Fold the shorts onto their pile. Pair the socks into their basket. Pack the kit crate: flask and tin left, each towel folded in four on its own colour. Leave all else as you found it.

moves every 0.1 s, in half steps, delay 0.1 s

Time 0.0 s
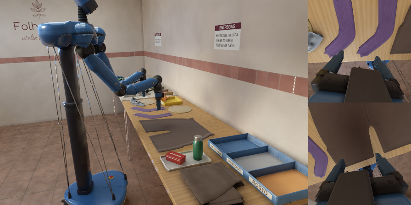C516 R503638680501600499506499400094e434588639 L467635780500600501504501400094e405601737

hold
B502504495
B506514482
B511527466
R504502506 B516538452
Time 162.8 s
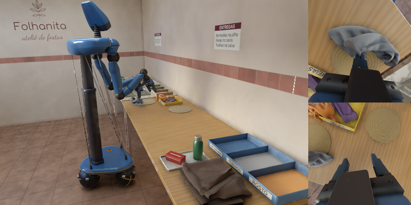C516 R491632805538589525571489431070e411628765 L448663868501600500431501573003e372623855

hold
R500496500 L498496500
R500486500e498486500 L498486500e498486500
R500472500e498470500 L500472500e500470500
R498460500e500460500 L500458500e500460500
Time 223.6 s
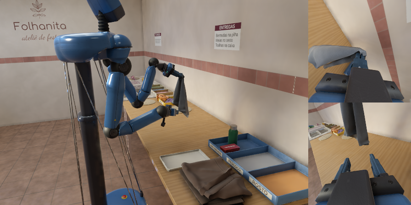C516 R528627623538530587592499460060e435623538 L547569659586548519551429451002e463614649

hold
hold
hold
hold
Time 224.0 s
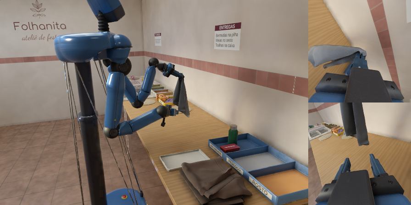C516 R528627623538530587592499460060e435623538 L547569659586548519551429451002e463614649

hold
hold
hold
hold
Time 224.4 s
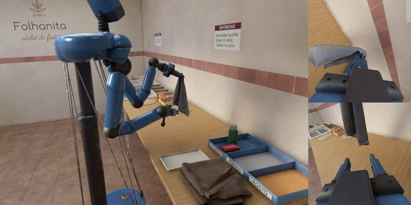C516 R528627623538530587592499460060e435623538 L547569659586548519551429451002e463614649

hold
hold
hold
hold
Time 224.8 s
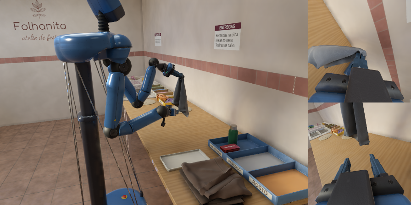C516 R528627623538530587592499460060e435623538 L547569659586548519551429451002e463614649

hold
hold
hold
R500500502500498500503 L498500500498504498500
L496500500498510498500
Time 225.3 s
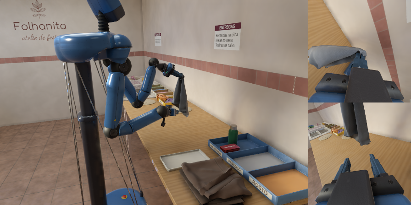C516 R528627623538530587592499460060e435623538 L547569659586548519551429451002e463614649

R502498502502496498500 L496500502498514498500
R502498502502494498494 L496500504498516498500
R500500504502494500500 L496500504498520496500
R500500504500494500500 L498498502498522496500
